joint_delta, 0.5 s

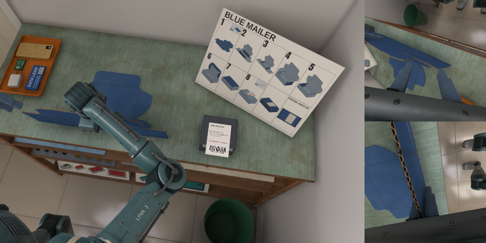R joints 60 24 -61 99 60 -106 -31, 470 -87 132, 9 1 -100, -99 -6 -9, 3. L joints 72 61 -73 106 -73 68 -137, 447 175 186, 3 -57 -82, -5 82 -57, 50. Torso joints 414. Base. Camera 156 -402 984, 40 7 -92, 19 -98 1

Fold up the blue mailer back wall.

R600455416300659507434497 L500500500499501501500500 B500500500
